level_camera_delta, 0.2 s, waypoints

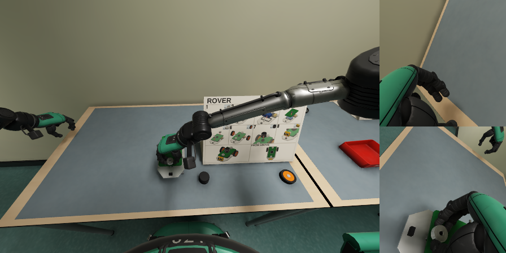R -72 444 235, 0 100 0, -99 1 14, 18, tips 16 31 124, 24 65 125, 6 64 125, -10 41 57, -21 41 52. L -608 472 405, -27 96 13, -41 1 -91, 37, tips 15 -21 124, 23 -72 125, 7 -72 125, -10 -40 66, -22 -39 59. Base. Head -2 42. Camera 1343, 0 73 68, 100 0 0

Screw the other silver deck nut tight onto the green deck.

R501500501500529500485t498510497i499494499m500494498r499501499l500500500 L501501500500500500501t500501499i500500500m500500500r500500500l500500500 B500500500
